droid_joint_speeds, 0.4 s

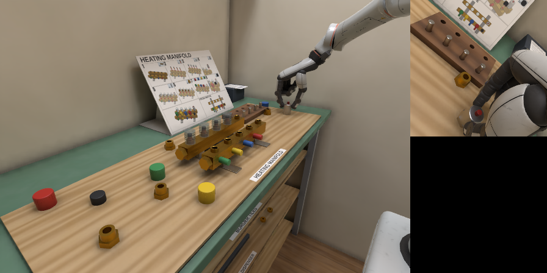R joints 49 30 78 18 69 -95, 585 -420 55, -1 0 -100, 98 19 -1, 13, tips 21 41 177, 22 90 178, 9 62 105, -14 57 94, -31 56 84. Torso joints 325. Base. Camera 209 499 321, 63 -66 -41, -73 -68 -2

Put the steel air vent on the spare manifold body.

[-0.02, -0.04, -0.08, -0.08, 0.13, 0.03, 1.00, 0.004, 0.043, -0.014, 0.007, -0.038, -0.012, 0.001, 0.000, -0.017, -0.002, 0.000, -0.013, 0.002, 0.003, -0.013, 0.000, 0.000, 0.000, 0.000]
